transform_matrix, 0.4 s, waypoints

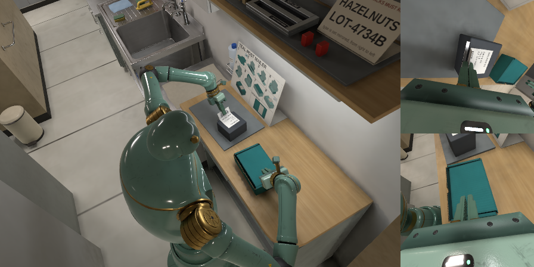R 399 -16 126, -1 77 -64, 100 3 3, 4. L 378 409 112, 18 -38 -91, 25 -87 42, 0. Base. Camera 71 -570 1212, 10 63 -77, 93 -34 -16
right matrix: -0.046 0.999 -0.006 0.399 0.643 0.034 0.765 -0.016 0.765 0.032 -0.644 0.126; gripper: 0.004
left matrix: 0.951 0.251 0.181 0.378 0.303 -0.873 -0.382 0.409 0.062 0.418 -0.906 0.112; gripper: 0.000
base: 0.000 0.000 0.000

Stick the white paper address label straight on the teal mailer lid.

right gripper: 0.007
left matrix: 0.951 0.249 0.181 0.381 0.302 -0.873 -0.384 0.400 0.063 0.420 -0.905 0.166
